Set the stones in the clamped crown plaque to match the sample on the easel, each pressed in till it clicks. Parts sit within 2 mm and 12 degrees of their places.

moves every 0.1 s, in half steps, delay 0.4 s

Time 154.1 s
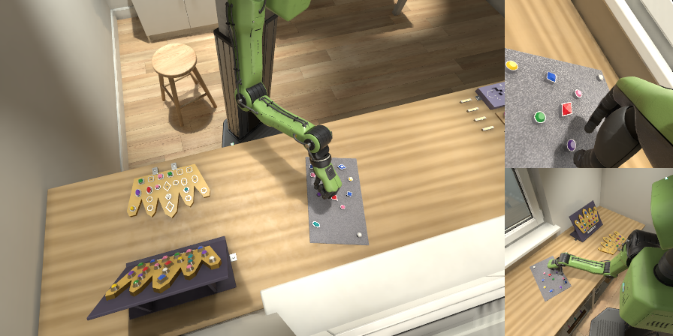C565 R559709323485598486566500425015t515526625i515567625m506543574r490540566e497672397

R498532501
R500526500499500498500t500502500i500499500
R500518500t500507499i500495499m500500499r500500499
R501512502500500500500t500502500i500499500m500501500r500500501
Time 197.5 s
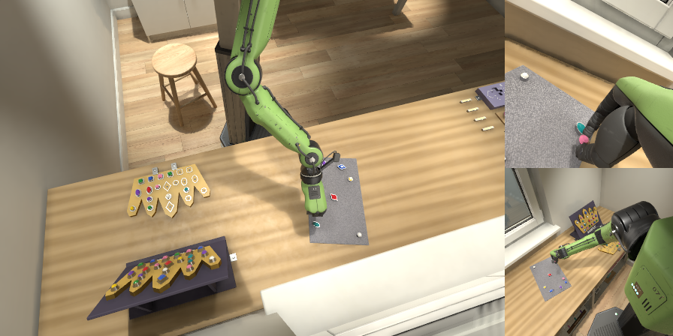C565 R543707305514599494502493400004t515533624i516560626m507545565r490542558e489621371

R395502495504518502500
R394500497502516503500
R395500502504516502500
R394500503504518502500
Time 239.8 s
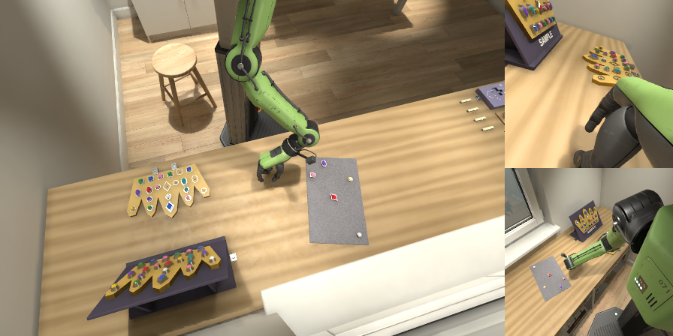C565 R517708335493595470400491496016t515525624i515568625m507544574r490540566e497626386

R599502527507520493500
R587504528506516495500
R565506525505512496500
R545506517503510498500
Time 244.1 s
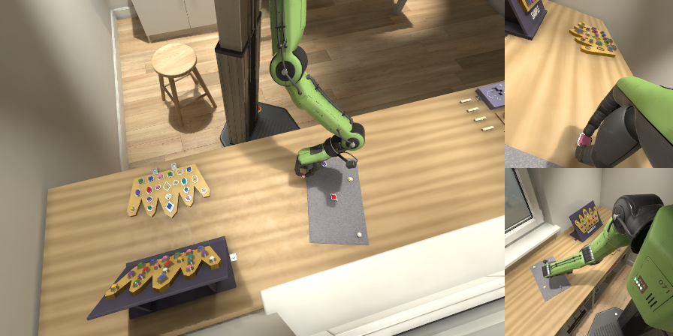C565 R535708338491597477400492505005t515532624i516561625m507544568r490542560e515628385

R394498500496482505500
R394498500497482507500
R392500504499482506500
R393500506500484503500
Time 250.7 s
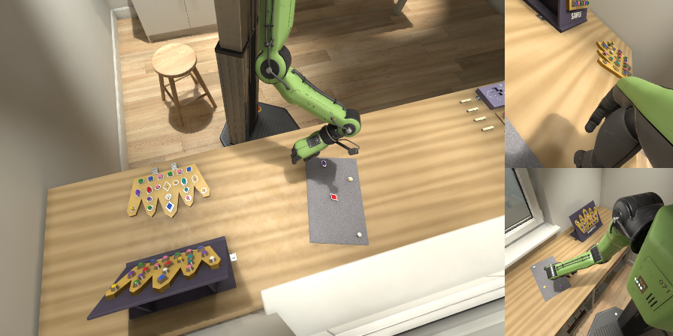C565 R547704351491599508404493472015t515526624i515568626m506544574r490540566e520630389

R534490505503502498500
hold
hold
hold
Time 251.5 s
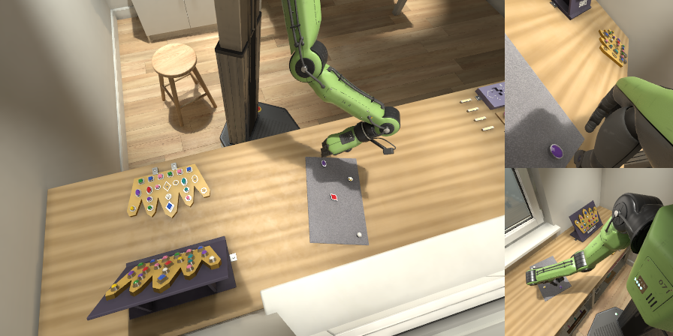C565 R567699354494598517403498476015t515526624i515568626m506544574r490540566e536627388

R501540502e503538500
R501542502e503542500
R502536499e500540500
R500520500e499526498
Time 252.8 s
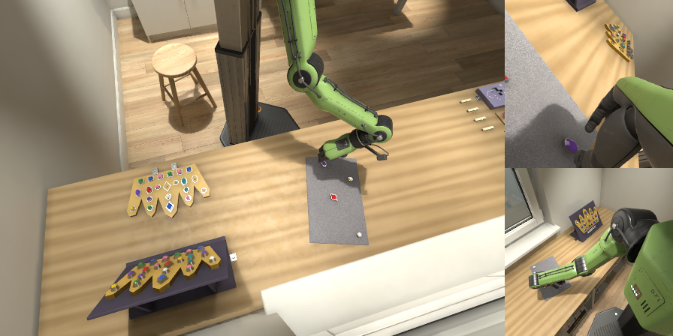C565 R567709354494598517403498476015t515526624i515568626m506544574r490540566e536637389

R501520502t500502500i500496499
R498514501502500499500t500500501i500498500
R500508500t500502500i500497499
Rt500501500i500501500
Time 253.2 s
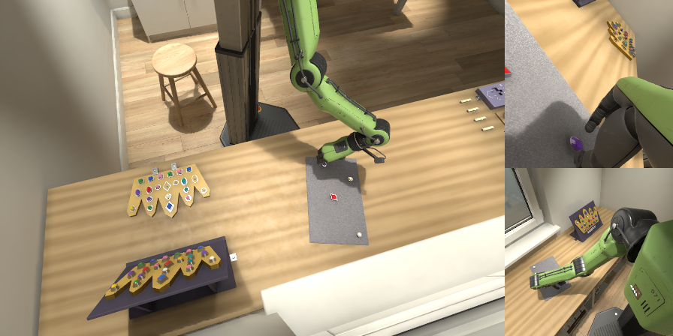C565 R567714354494598519403498476015t515526624i515568626m506544574r490540566e540636388

hold
Rt501501500i500500501
Rt501504500i500497500
R498502501i500496500
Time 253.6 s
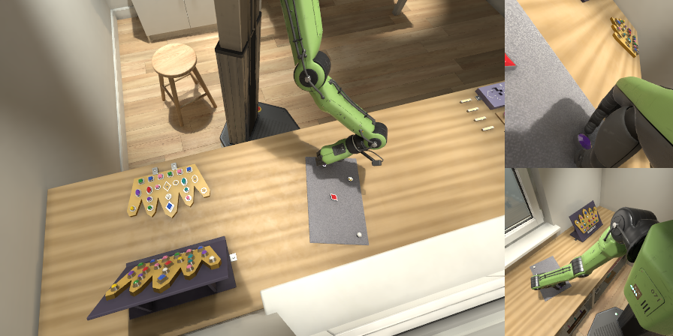C565 R567717354494598520403499476012t514527624i515565625m506544574r490540566e541635388

Rt500504500i500495500
Rt500504500i500495500
Rt500504500i501494500
R500502500t500499500i500497500
Rt500504499i501494498m500500499r500500499
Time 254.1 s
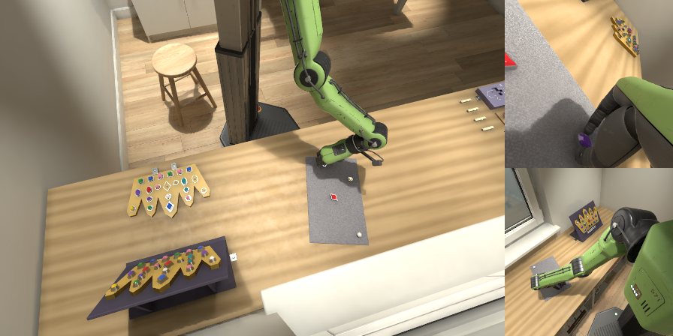C565 R567717354494598520403499476008t515531624i515563626m506544574r490540566e541635388

Rt501507498i501492497m500500497r500500497
Rt501508498
R501494502498500501500t501508498i501493498m500500497r500500497
R500482500m500500497r500500497
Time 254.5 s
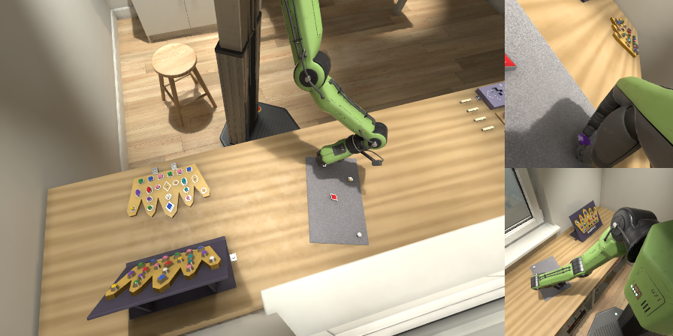C565 R566717354494598520403499476006t515532624i515561626m506544574r490540566e541635388

R495472494500492500500t501506499i501495499m500500497
R489472485503482498500i501496499m500500497r500501498
R481476477505474496500t501505499
R473480470508468497500
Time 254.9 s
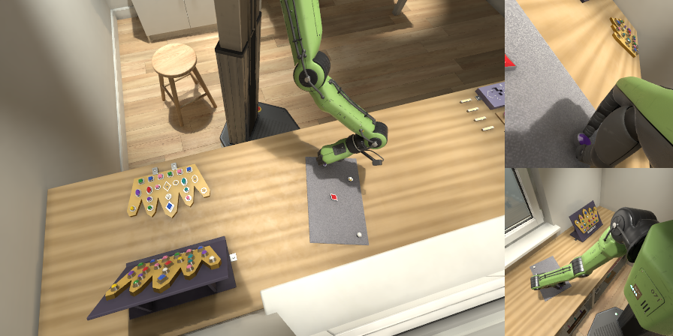C565 R567714354494598519403499476005t515532624i516560625m507544570r490540561e540636388

R468484466506466498500
R464488464506464498500
R463492465504464499500
R460496465502464499500
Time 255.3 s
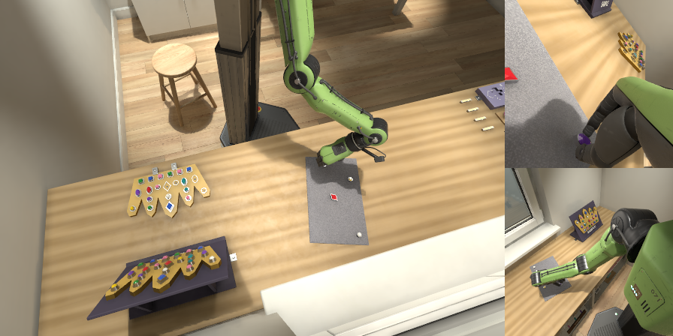C565 R563710350492597522409502459005t515532625i516560626m507544567r490541560e531637387

R457496464500464500500
R458496466501464502500
R458498466501464502500
R458500466500464503500
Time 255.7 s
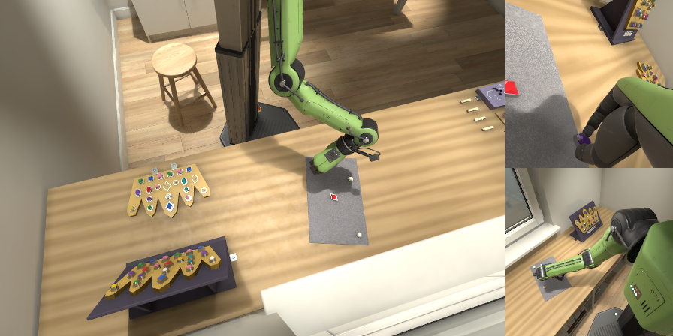C565 R555708342487597522422504437005t515532625i516560626m507544567r490541560e519637383

R459500468498464501500
R461500469498464501500
R460500472498466504500
R463500473498466504500
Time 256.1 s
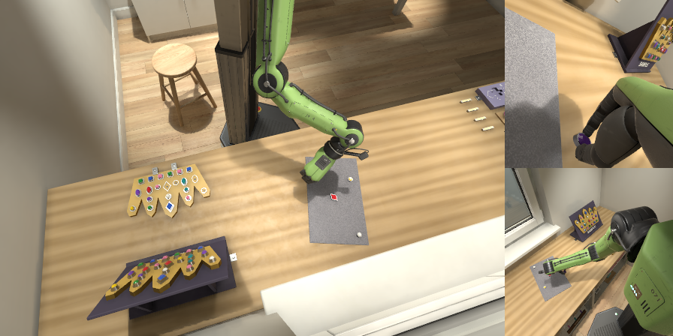C565 R546707335481596518442504419005t515532625i516560626m507544567r490541560e508635381

R464502471497464502500
R463502473497464502500
R462502475497464502500
R462500475497464502500
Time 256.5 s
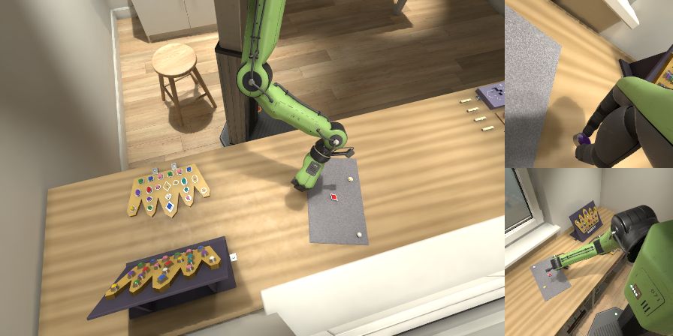C565 R536708327474596511468502405005t515532625i516560626m507544567r490541560e497631378

R462500475498464504500
R465502476500464503500
R465502476500464503500
R462500475500464503500
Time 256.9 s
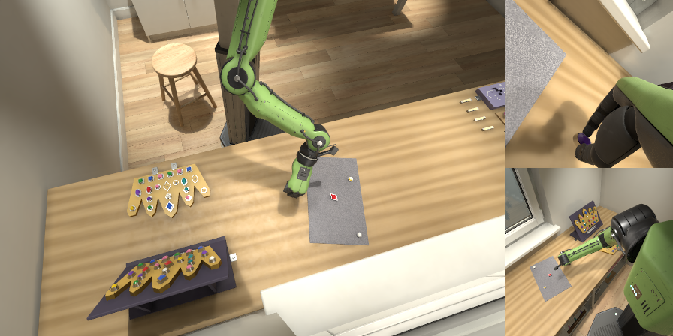C565 R529708322471596503491500400005t515532625i516560626m507544567r490541560e486625375

R461500477501464502500
R460500479501464502500
R459500480503466500500
R459500480504466502500
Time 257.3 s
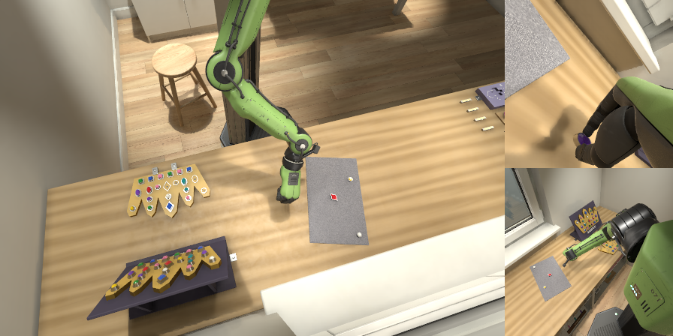C565 R521708317469595495518500402005t515532625i516560626m507544567r490541560e478618372

R458500483504464502500
R458500483506464501500
R458498486507464500500
R459498488507466500500
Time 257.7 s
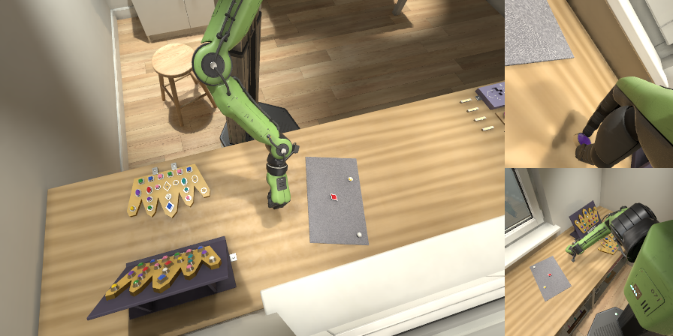C565 R513708312470595489542502409005t515532625i516560626m507544567r490541560e472610368

R457498492507466500500t501506498i500495499m500500501r500500501
R452498495508466501500t501507498
R450498499509466499500i500494498m500500499r500500499
R451496504509464499500t501507498i501492497
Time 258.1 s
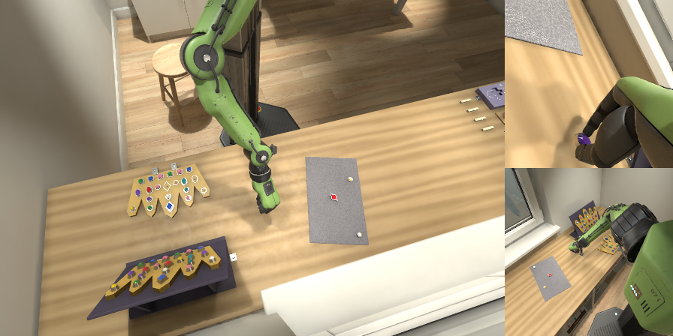C565 R503708309473595486567508426005t515532625i516560626m507544567r490541560e469602365

R449494508508464497500t501508498i501491498m500500498r500501498
R445494513508466497500i501492498m500500498
R442492519506466495500r500501499
R439488525505464496500
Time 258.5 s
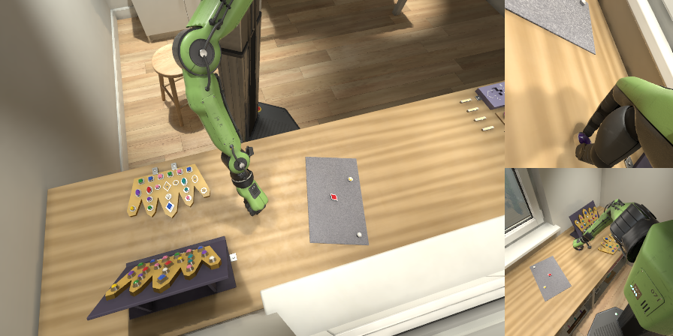C565 R493708309478596485584511447004t516533624i515560626m507544567r490541559e467598364

R438484530504464495500
R436482534505466494500
R435478540504466492500
R434472542501466492500
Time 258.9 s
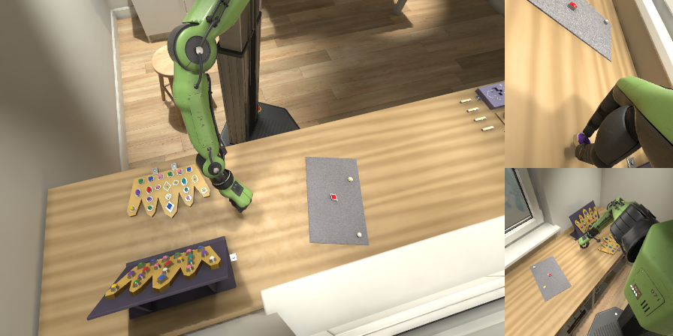C565 R480706313484597484595510471004t516533624i515560626m507544565r490543558e464597366

R433466544501466492500
R432462546501466492500
R433456551500466490500
R434450552499466488500
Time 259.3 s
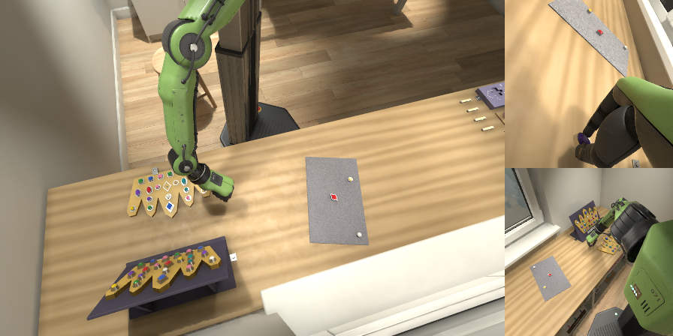C565 R468702320493598483600506493004t516533624i515560626m507544565r490543558e461597369

R436448551499468488500
R444450548497472490500
R455458540499478491500
R468466531498484494500
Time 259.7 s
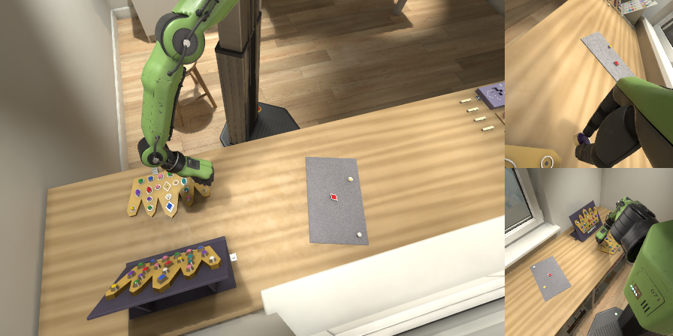C565 R453691331506598482598498521004t516533624i515560626m507544565r490543558e457595372

R481478518499490496500t500508498i501493498m500500499r500500499
Rt500505499i501495499m499500500r500499500
Rm500500501r500499501
Rm500500502r500499502
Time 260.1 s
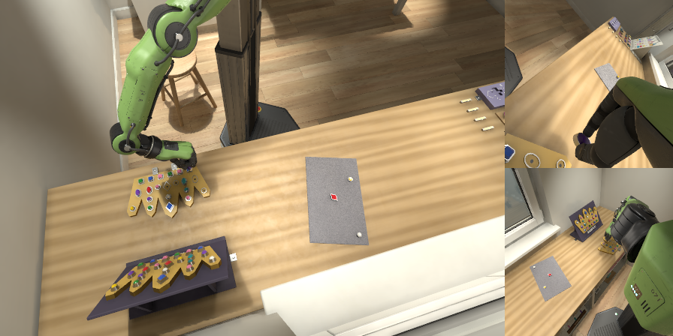C565 R444683339514597482593493535004t516533624i515560626m507544565r490543558e454593375

Rt500506498m500500502
hold
R500502500
R500510500e500510500
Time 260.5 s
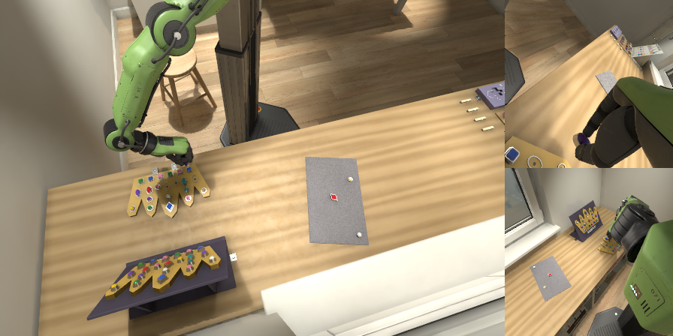C565 R444683339515597482593492536005t516533625i516560626m507544566r490542559e453593375

R500526500e500526500
R500542500e500540500
R500552500e498546501
R500556500e500548503
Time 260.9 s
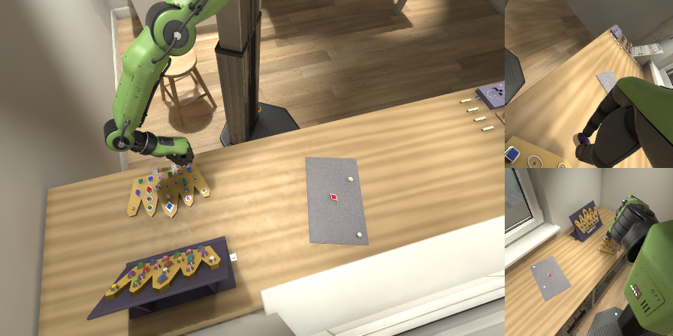C565 R444683339515597482593492536005t515533624i516561626m506544567r490541559e453594375

R499552498e500546503
R499550498e500546500
R499548498e500544500
R499548498502498499500e500544500
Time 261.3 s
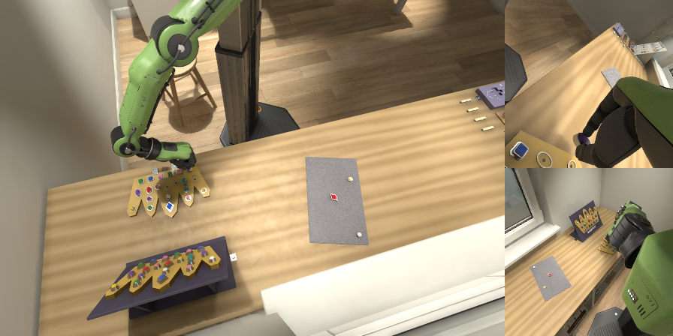C565 R444695339514597482593493535005t515533624i516561626m506544567r490541559e453603375

R497540500e500544500
R497528500e500536497
hold
hold
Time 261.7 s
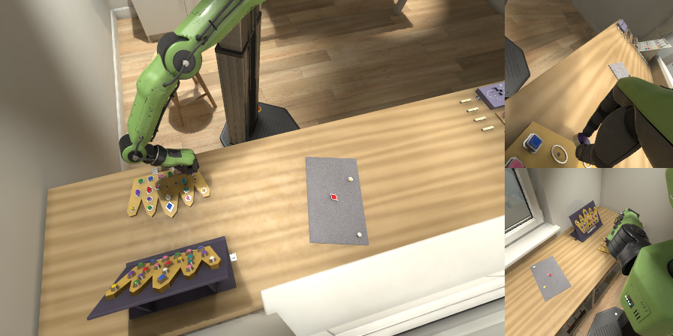C565 R444705339514597482593493536005t515533624i516561626m506544567r490541559e453613375

hold
hold
hold
R503514500494498502500
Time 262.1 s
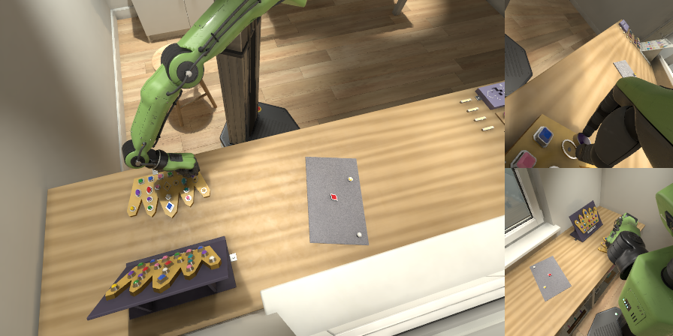C565 R444707339515597482593492536005t515533624i516561626m506544567r490541559e453618375

R503524500491496504500
R503526500492498506500
R501520502495500506500
R501516502496500505500
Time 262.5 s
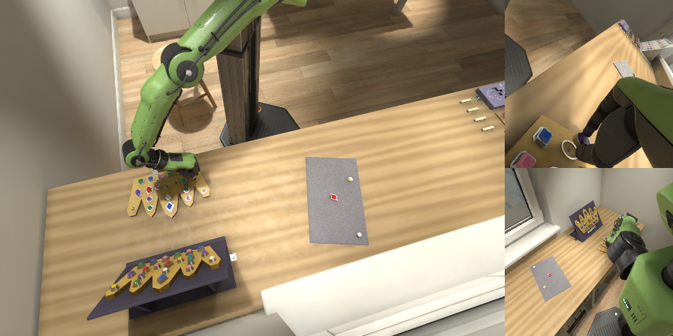C565 R444708339514597481593493537005t515533624i516561626m506544567r490541559e453618375

R498512501495500504500
R498510501
R498508501498502501500
R500508500498502501500
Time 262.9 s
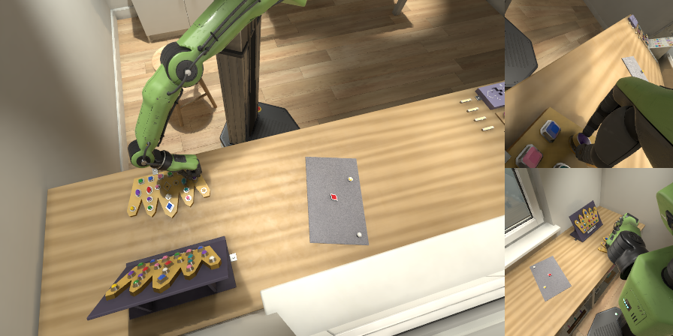C565 R444713339510597476593499538005t515533624i516561626m506544567r490541559e453618376

R500508500
Rt502506499i501494498r500500501
Ri501493498
Rt502507498i501492497m500500499r500500499
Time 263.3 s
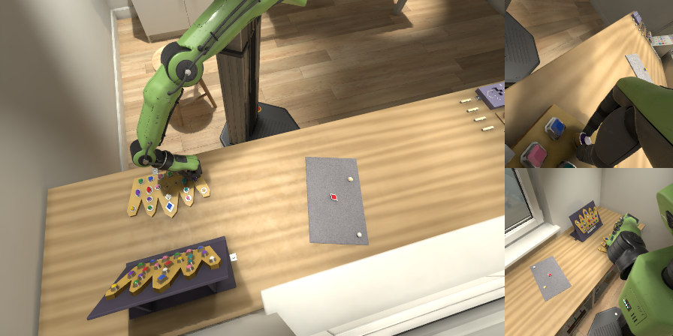C565 R444714339509596475593501537005t514533624i516561626m506544567r490541559e453619377

Rt502508498
R500504500500500500500m500500498r500501498
R500500500497496500500
R500498500497492500500
R500498500497494500500
hold
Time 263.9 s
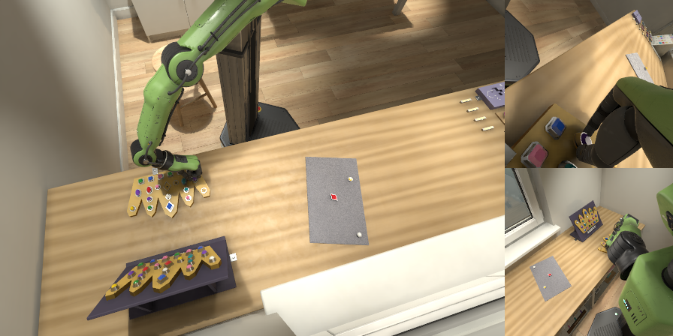C565 R444715339509596474593501537005t515533624i515560626m506544566r490542559e453619377

R501502502t501506499i501494499
R502504503498500501500t501505499m500500501r500499501
R501508502497500500500i501495499m500500502
R501510502497502500500r500499502
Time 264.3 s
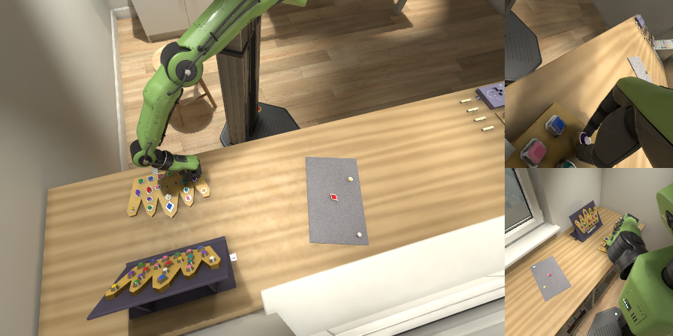C565 R444714339511596473591501541005t515533624i515560625m506544565r490542558e452619377

hold
Rt502507498i501495498
R500510500i501494498r500500499
Rt503509498m500500499r500501499
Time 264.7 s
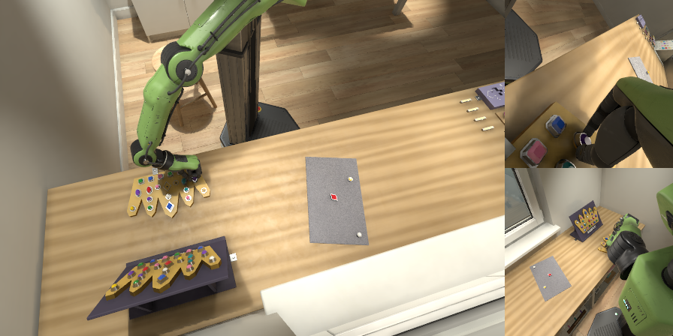C565 R444715339511595471591502540005t515532625i516560626m506544567r490541559e453620377

Rt502511497i501491498m500500498r500501498
R500508500t503513496i502489497m500500497r500501498
R500506500t502510497i501492498m500500498
R500506500501500502500t501503499i501497499m500500501r500500501
Rt500499500i500501500
Rt500497500i500502500
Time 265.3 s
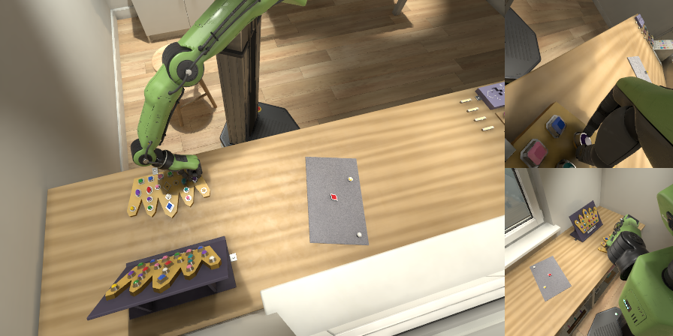C565 R444715339511595471592501540005t515533624i516560626m507544565r490542558e453620377

Rt500497500i499504500
Rt500497500i499505500
hold
Ri499505501
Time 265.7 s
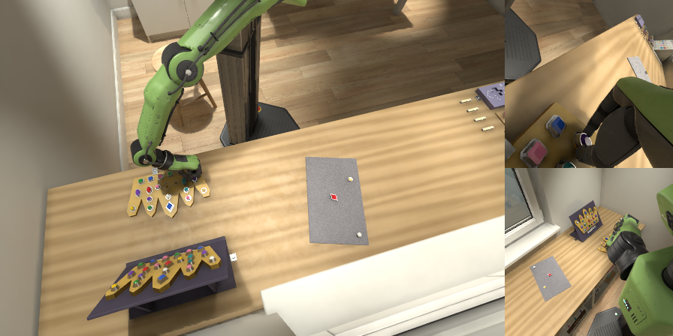C565 R444715339511595472592501540007t514531624i516560625m507544566r490542559e453620377

R500502503t501498500i500506501
R500496503502498499500i499506501
R500488500504498499500i499506501
R502482496506498501500m500500501r500499501
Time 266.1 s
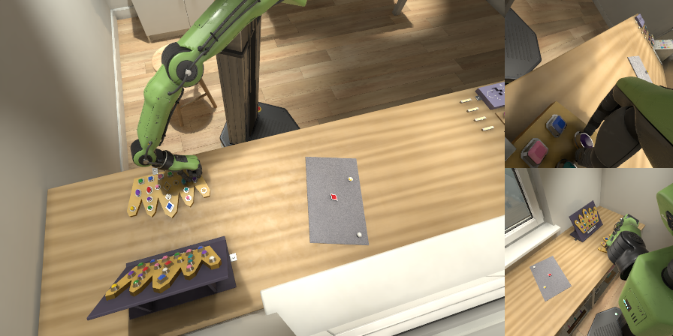C565 R444715339511595472592502540009t514529624i516561624m507545566r490542559e453620377

R504480495508498501500t500501500i500499500m500499503r500498504
R503486498m500499504r500499505
Rm500499504r500499505
Rm500499504
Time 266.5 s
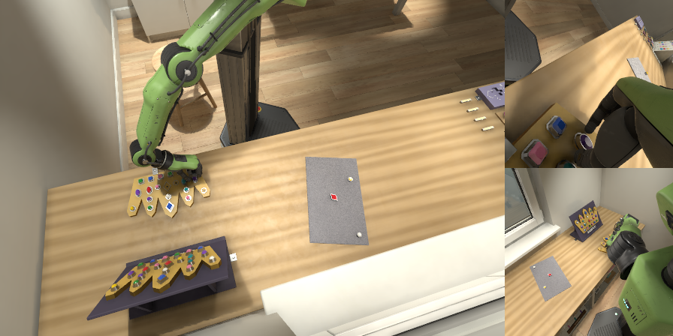C565 R444713339511596474591500541014t515527624i515567625m507545566r490542559e453618376

Rt500503500i500496500m499500504r500500502
R501500502t500504500i501495500r500500501
Rt500504500i501495500m500501502
Rt500504500i501495500
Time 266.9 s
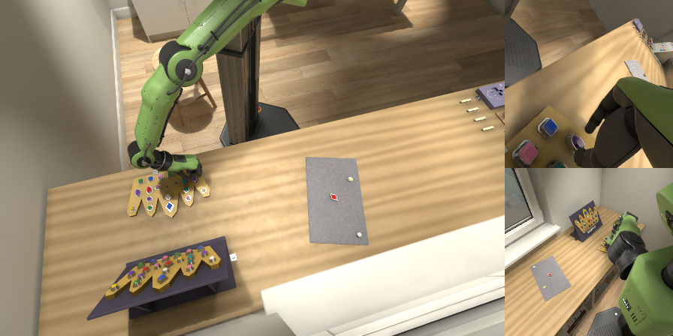C565 R444711338511597477591499542012t515528624i515566625m507543571r490540565e453617375

Rt500504500i500495500
Rt500504500i500495500
Rt500504500i500495500
Rt500504500i501495500
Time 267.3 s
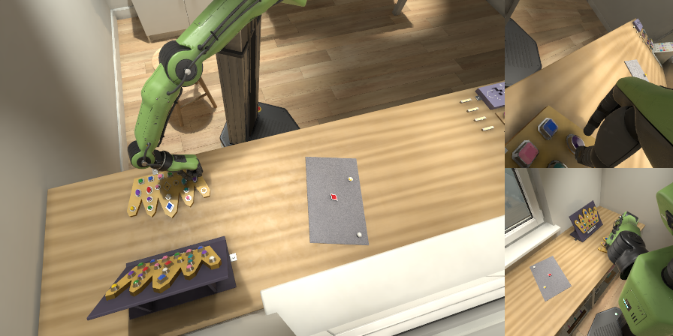C565 R444711338511597477591499542006t515532624i516562625m506543574r490540566e453617375

Rt500504500i501495500
Rt500504500i501496500
R500500500t499504500
R500502500t500501500i500497499
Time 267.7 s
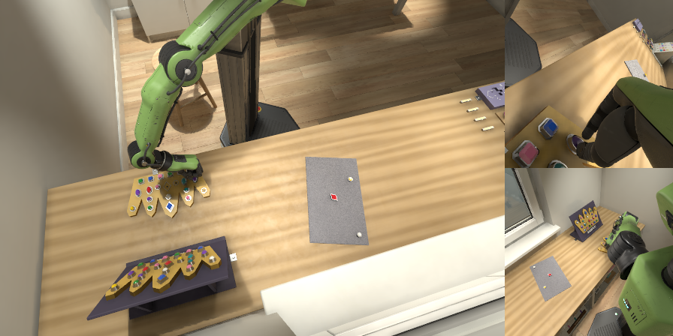C565 R444711338511597477591499542000t515537624i516555626m506544574r490540566e453617375

R500506500498500501500t500505498i501492498m500500499r500500499
R501508502497500502500t501510496i502488496m500500497r500500497
R500508500
R500506500498502501500m500500497r500500497
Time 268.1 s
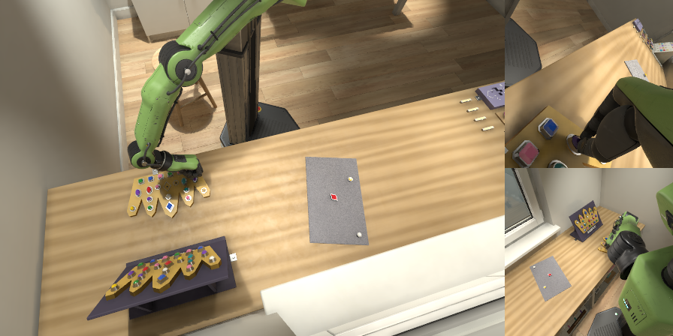C565 R444711338511597477591499542000t515540625i517552626m506544574r490540566e453617375

Rt501508498i501492497m500500497r500500497
Rm500500497
Rm500500497r500501498
R500502500500500500500
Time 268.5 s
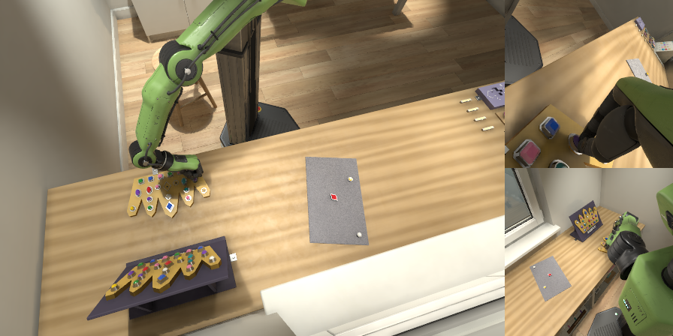C565 R444712338510596475591501542000t515540624i518550625m507544572r490540563e453617375

R499492498503500498500t501504498i500497499m500500501r500500501
R502480496505498494500t500498499i498506500m500500504r500499504
R524474485509498489500t500493500i498513501m500500506r500499506
R549474472509502486500t500493500i498514501
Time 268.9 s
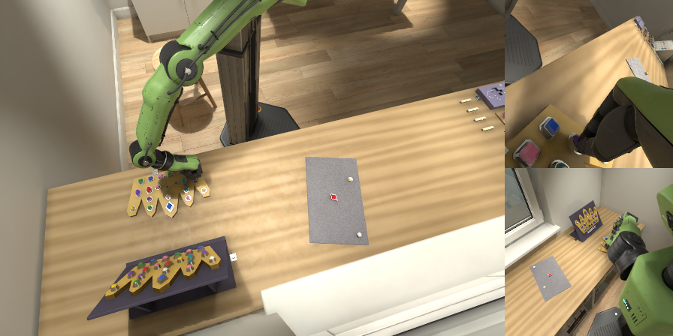C565 R444712338511596476591500541000t515539625i518549625m507544568r490541560e453617375

R569484462509504486500i499508500
R581492459507504485500
R586498455507504485500t500494500i500505499
R588500454505506486500
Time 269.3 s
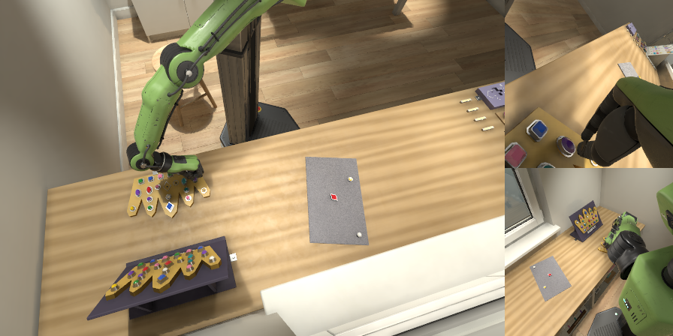C565 R451707334519596481591490540005t515533624i516562626m507544574r490540566e455617373

R586502455503508488500
R585502453502510489500
R582502453500510490500
R581500451500512490500
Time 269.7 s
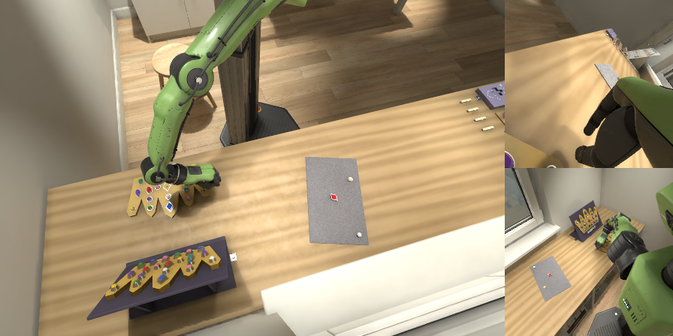C565 R470707325527595485591480536013t515527624i516566625m507544574r490540566e461620367

R580500450499514491500
R577500449499516491500
R575498450499516491500
R577498449500518493500
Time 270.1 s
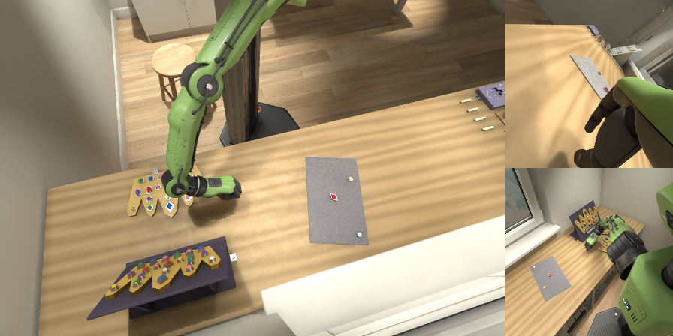C565 R485707316532593484592473530014t515526624i516567625m507544574r490540566e468622363

R578500451498518494500
R579500453498520494500
R580500454498522494500
R580500454498522494500
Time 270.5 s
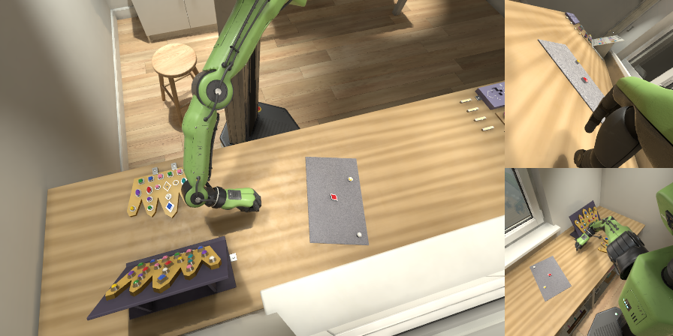C565 R504707304536591479593468517014t515526624i516567625m507544574r490540566e474625360

R579500455500524493500
R577498457501526494500
R577498459501526494500
R579498463501528494500
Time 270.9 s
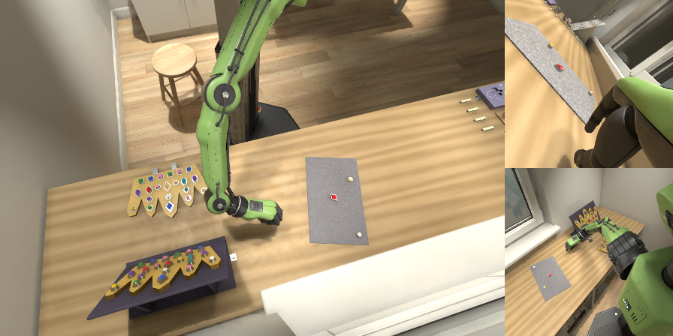C565 R521707294536589472593464503014t515526624i516567625m507544574r490540566e479626358

R583500467502532496500
R583500472505534496500
R581500479505536496500
R578500485506536495500
